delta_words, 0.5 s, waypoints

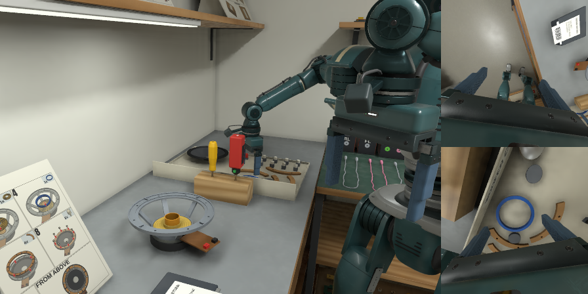R 116 452 1193, 0 100 1, -37 0 93, 110. L 201 188 412, 0 100 0, -55 0 83, 110. Base. Camera 524, 1 30 95, 100 -2 0

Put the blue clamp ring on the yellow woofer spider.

R right 1 down 54 away 1 ccw 1 B500500500
